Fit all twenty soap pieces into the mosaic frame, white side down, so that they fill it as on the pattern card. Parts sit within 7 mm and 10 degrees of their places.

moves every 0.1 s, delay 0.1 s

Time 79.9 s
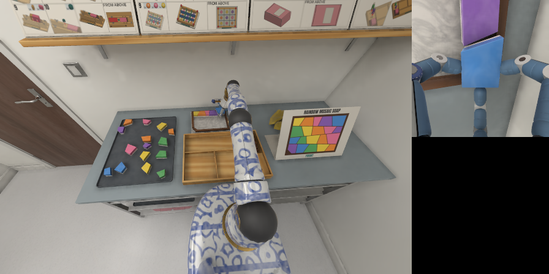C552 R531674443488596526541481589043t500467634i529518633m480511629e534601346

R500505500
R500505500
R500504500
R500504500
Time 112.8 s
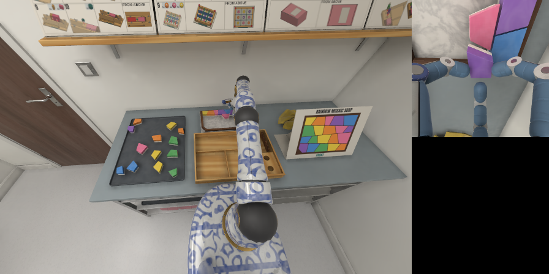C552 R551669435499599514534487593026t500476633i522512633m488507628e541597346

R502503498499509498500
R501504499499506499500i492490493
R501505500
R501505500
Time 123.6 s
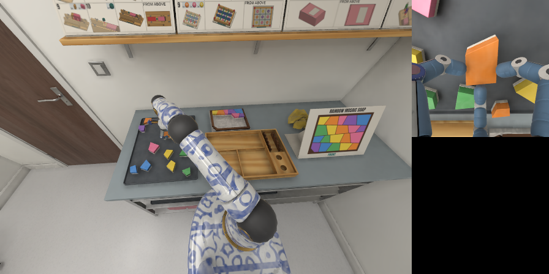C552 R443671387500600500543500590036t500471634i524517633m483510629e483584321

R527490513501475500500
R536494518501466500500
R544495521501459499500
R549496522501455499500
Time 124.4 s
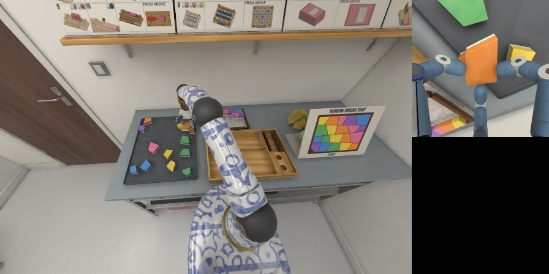C552 R475665403499600504443496582035t500471634i525517634m484510629e504574329

R550501523502452498500
R550501522502452497500
R549500522502453497500
R549500522502453497500
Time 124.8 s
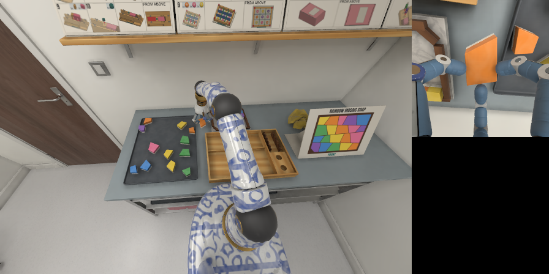C552 R497666413499600506403498524035t500471634i525516634m484510629e519575336

R550501524503452496500
R551502524503452496500
R550502524502452496500i493489495m501498499
R548502523502454496500
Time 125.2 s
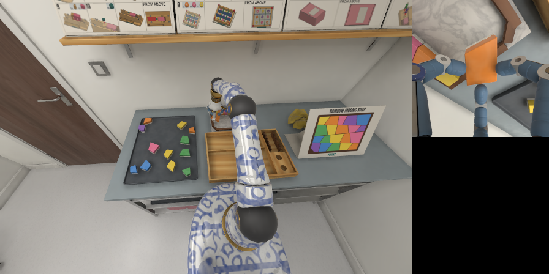C552 R518666423499600508411503455035t500471634i525516634m484510629e533581341

R543502520503459496500
R535501516503467497500
R525500511502476498500i492489494m502498498
R515501507501485498500
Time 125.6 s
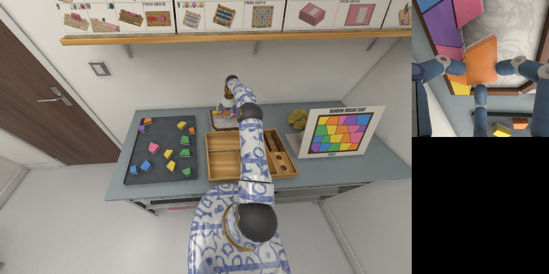C552 R536667432498599510453508412035t500471634i526516634m484510629e542593345

hold
R501500501
R500499500
hold
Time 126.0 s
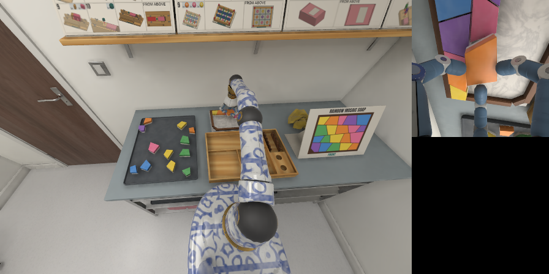C552 R540667433498599511465510407035t500471634i526516634m484510628e544598346

hold
R499500500501502500500
R498502499501505499500
R498503498501507499500
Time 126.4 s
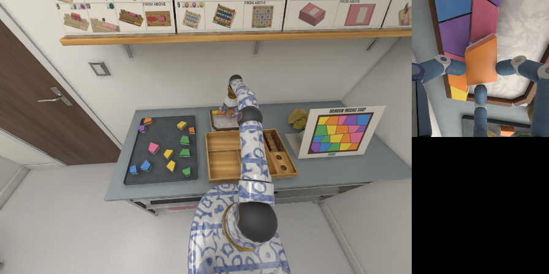C552 R540668433498599512464510407035t500471634i526516634m484510628e544597345

R497504499501507499500
R498504499501506500500
R499505499500503500500
R500505500
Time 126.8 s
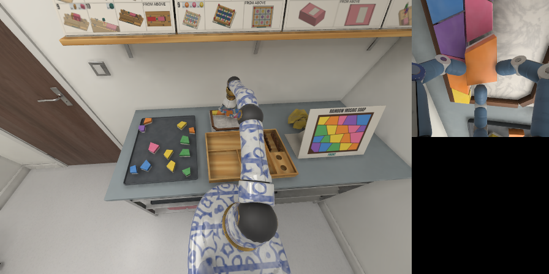C552 R539670433501599513455512411035t500471634i526516634m484510628e543594345

R500505501
R501504502500501500500
R502504503
R501504503
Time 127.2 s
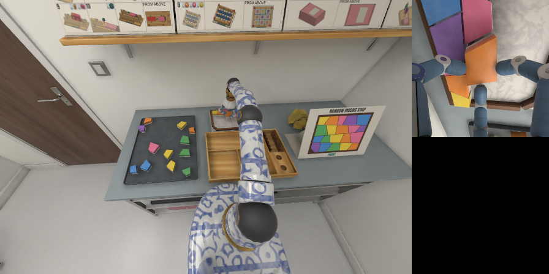C552 R539672433501599513454512412035t500471634i526516634m484510628e543596345

R500505502
R500506500
R500506500
R500504500
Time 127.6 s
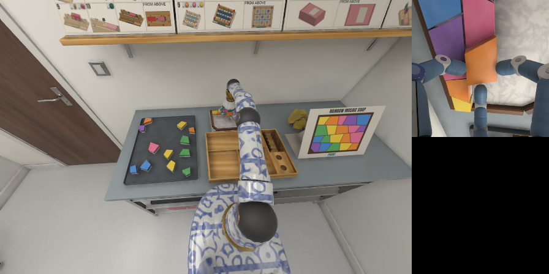C552 R540674434501599512454511412035t500471634i526516634m484510628e542599346

R500503500500501500500
R501503501
R501503501
hold
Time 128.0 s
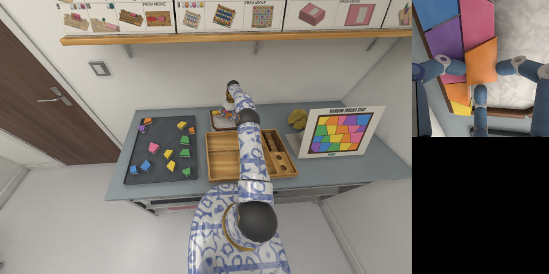C552 R540676435501599512453511412035t500471634i526516634m484510628e542601346

Ri491489493m501499500
R500500500
hold
Rt500505497i494493496
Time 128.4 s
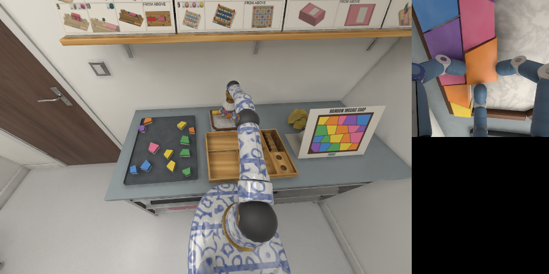C552 R540676435501599512453511412034t500471634i525516634m485508628e542602347

Rt500501500i499499500
Rt500499500i501500500m500500499
Rt500498500i502501500m499501499
Rt500497500i503501500m498501500
Rt500497500i503502500m497502500
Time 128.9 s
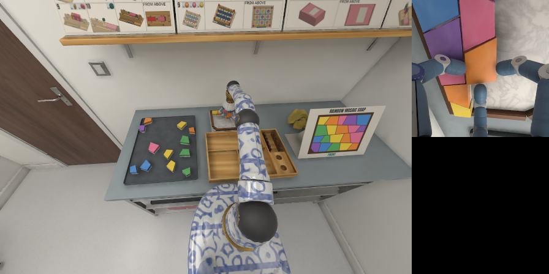C552 R540676435501599512453511412036t500470634i526516634m485508627e542602347

R500499500t500497500i503501501m491505503
R500497500i501500499m490506504
R500494499t500500499i500499499m491505504
R499488497m494503503
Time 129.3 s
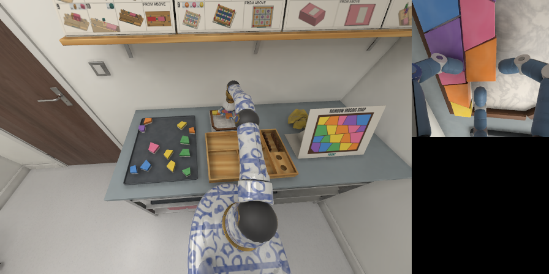C552 R540676435501599512453511412046t500467634i529518635m478513630e542602346

R495485494500502500500
R488487486500504501500
R479491477499507501500
R470494466498510501500
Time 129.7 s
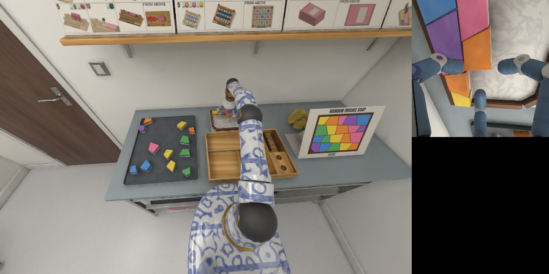C552 R537671432501599513450511414049t500467633i529517634m472516633e543592344

R462496458498512502500e484453480
R458496454498513502500
R456496452498514502500
R454498453497514502500
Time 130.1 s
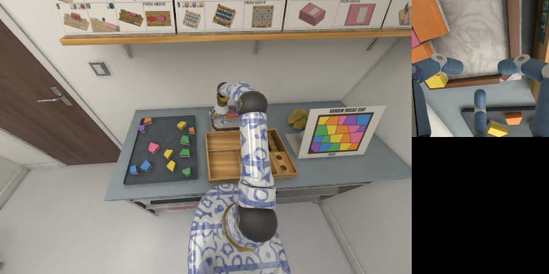C552 R522669415501599511436509423049t500467633i529517633m472516633e537572336

R454500453497515502500
R455501452497515501500
R456500451497514501500
R456499451497514501500
